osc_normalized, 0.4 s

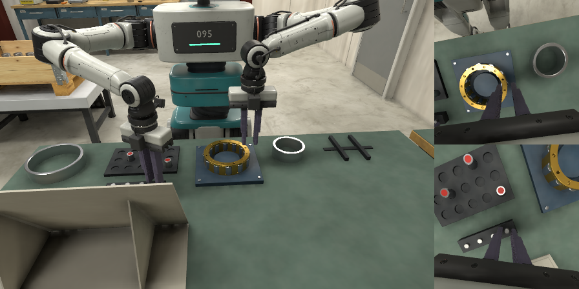R 477 -148 905, 0 0 -100, 47 88 0, 22. L 362 130 952, 0 0 -100, -1 100 0, 24. Base. Camera 1078 24 1405, -84 1 -55, 2 100 -2

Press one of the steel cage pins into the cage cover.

[0.000, 0.000, 0.000, 0.000, 0.000, 0.000, 0.66, -0.089, 0.453, 0.045, -0.008, -0.007, -0.226, -0.04, 0.000, 0.000, 0.000]
